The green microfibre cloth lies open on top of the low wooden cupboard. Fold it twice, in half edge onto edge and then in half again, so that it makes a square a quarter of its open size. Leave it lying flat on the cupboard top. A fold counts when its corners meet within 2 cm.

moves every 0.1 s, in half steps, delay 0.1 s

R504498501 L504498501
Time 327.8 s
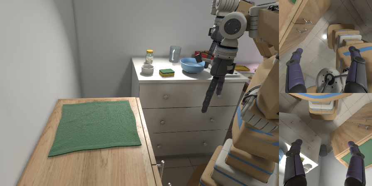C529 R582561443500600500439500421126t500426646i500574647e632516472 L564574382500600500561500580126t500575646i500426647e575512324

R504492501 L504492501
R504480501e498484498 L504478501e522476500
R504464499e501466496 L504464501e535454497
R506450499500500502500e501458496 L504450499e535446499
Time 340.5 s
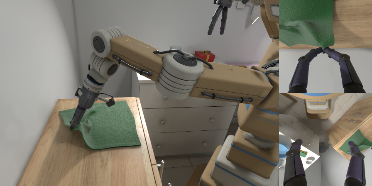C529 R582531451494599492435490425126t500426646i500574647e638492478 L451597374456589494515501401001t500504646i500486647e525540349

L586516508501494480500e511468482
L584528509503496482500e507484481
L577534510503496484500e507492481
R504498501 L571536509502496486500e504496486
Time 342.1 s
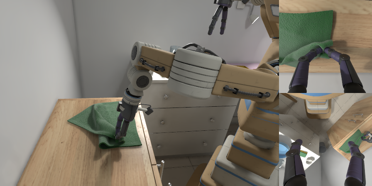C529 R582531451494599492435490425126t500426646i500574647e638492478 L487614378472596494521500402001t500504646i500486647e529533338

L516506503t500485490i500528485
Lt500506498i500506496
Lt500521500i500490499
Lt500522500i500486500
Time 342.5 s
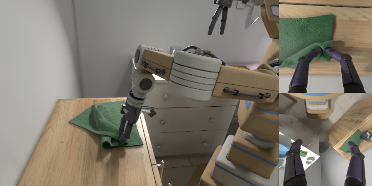C529 R582531451494599492435490425126t500426646i500574647e638492478 L489616378473596494521500402004t500508645i500487646e529534337

Lt500519500i500484501
Lt500506500i500492501
Li500498500
Lt500497500i500505499
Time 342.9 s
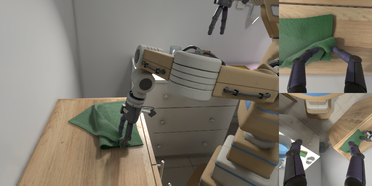C529 R582531451494599492435490425126t500426646i500574647e638492478 L489616378473596494521500402039t500529646i500473646e529534337

Lt500493498i500512497
Lt500490497i500517495
Lt500492498i500513497
Lt500505502i500491503
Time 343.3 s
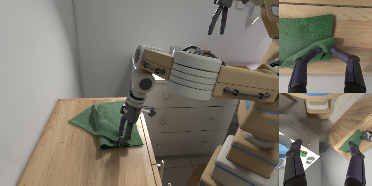C529 R582531451494599492435490425126t500426646i500574647e638492478 L489616378473596494521500402018t500520643i500486643e529534337

hold
hold
hold
hold
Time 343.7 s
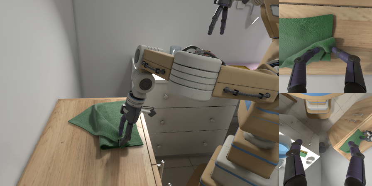C529 R582531451494599492435490425126t500426646i500574647e638492478 L489616378473596494521500402034t500526646i500475647e529534337

L508476501e503482505
L512454504e507466505
L507444509e508458513
L496450515500502500500e507460519
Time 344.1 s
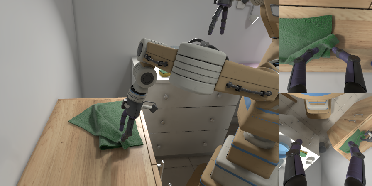C529 R582531451494599492435490425126t500426646i500574647e638492478 L490610379473596494521500402036t500527646i500474647e530530337

L476468525501512506500
L458488532502524512500
L441500539502528514500
L432504546501530516500
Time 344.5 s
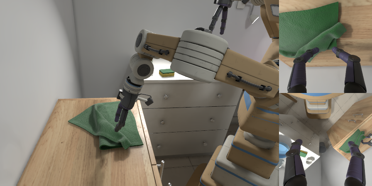C529 R582531451494599492435490425126t500426646i500574647e638492478 L483605385467594499509502400036t500527646i500474647e531526340

L425506549501532516500e482526534
L423506551503530517500e483534530
L425506549503530517500e485534532
L425506549503532519500e486528538
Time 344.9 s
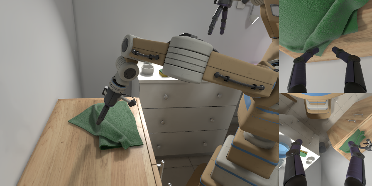C529 R582531451494599492435490425126t500426646i500574647e638492478 L465607396458590509486503401036t500527646i500474647e528530347

L425506549505530519500e490522539
L425506549505530517500e490526547
L432504544503528517500
L439504541503526517500
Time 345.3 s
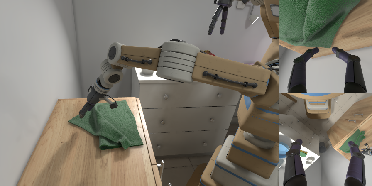C529 R582531451494599492435490425126t500426646i500574647e638492478 L449609407451585521464502407036t500527646i500474647e525535357

L448502534502522512500
L462502524502516511500
L479500515
hold
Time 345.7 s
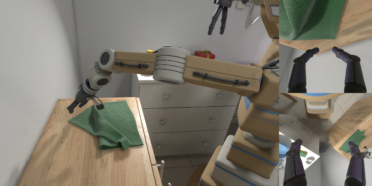C529 R582531451494599492435490425126t500426646i500574647e638492478 L438610413448580529451500413036t500527646i500474647e524541368

hold
L504496499500500500500
hold
hold
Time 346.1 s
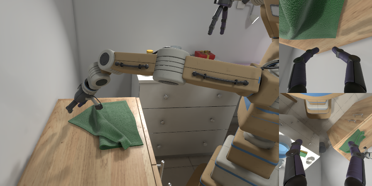C529 R582531450494599492435490425126t500426646i500574647e638492478 L437610414448580530450500413036t500527646i500474647e524542369

hold
hold
L507496497
hold
L507496497
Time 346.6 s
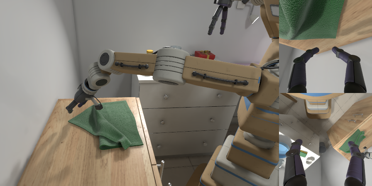C529 R582531451494599492435490425126t500426646i500574647e638492478 L437610414448580530450500413036t500527646i500474647e524542369

hold
hold
hold
L504510501500504502500
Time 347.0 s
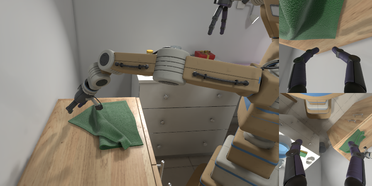C529 R582531451494599492435490425126t500426646i500574647e638492478 L437610413448580530450500413036t500527646i500474647e524542368

L504524501500506502500
L502530498500506500500
L504526499
L504524499500502500500
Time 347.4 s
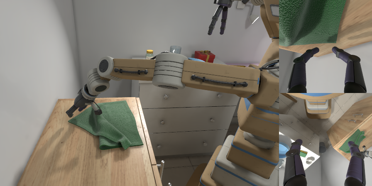C529 R582531451494599492435490425126t500426646i500574647e638492478 L437616413449580532447500415036t500527646i500474647e524546369

L504520499
L504514499
L506508499
L506502499
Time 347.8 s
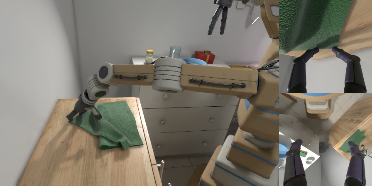C529 R582531451494599492435490425126t500426646i500574647e638492478 L437620413449580532447500415036t500527646i500474647e524549370

hold
hold
Lt500495500i500505500
hold
Lt500495500i500505500
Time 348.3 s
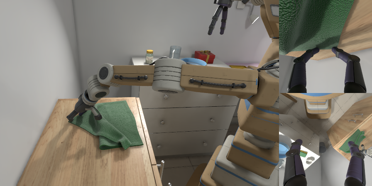C529 R582531451494599492435490425126t500426646i500574647e638492478 L437621414449580532447500415032t500524646i500476647e524550370

Lt500495500i500505500
Lt500495500i500505500
Lt500495500i500505500
Lt500495500i500505500
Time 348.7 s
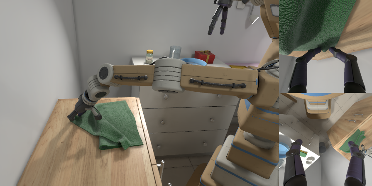C529 R582531451494599492435490425126t500426646i500574647e638492478 L437621414449580532447500415021t500518646i500481647e524550370

Lt500495500i500505500
Lt500495500i500505500
Lt500495500i500506500
Lt500495500i500506500
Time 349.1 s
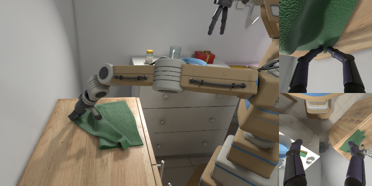C529 R582531451494599492435490425126t500426646i500574647e638492478 L437621414449580532447500415011t500512646i500485647e524550370

Lt500495500i500506500
Lt500494499i500502499
L504500499t500492497i500512496
Lt500483491i500526487
Lt500475486i500538478
Lt500474484i500539475
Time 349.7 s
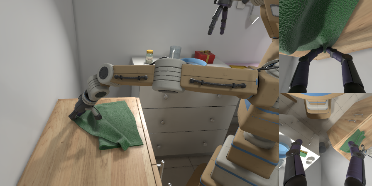C529 R582531451494599492435490425126t500426646i500574647e638492478 L437621414449580532447500415004t500509646i500489646e524550370

Lt500475485i500536477
Li500535478
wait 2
L510480502500508500500
L515462506500514500500
L522444512500520502500
